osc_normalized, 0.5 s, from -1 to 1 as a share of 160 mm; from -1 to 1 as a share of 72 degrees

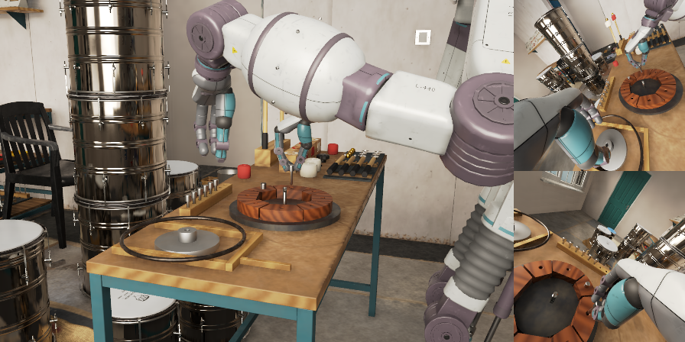R 481 4 111, 0 0 -100, 100 2 0, 3, tips 21 44 153, 34 69 155, 9 65 155. L 520 401 215, 0 0 -100, -64 76 0, 50, tips 21 -23 153, 29 -93 154, 6 -93 154. Camera 103 1283 390, 34 -91 -22, -94 -35 1

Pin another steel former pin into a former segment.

[0.007, -0.006, -0.038, 0.000, 0.000, 0.000, 1.00, 0.000, 0.000, 0.000, 0.000, 0.000, 0.000, 0.000, 0.000, 0.000, 0.000, 0.000, 0.000, 0.000, 0.000, 0.000, 0.16, 0.000, 0.000, 0.000, 0.000, 0.000, 0.000, 0.000, 0.000, 0.000]
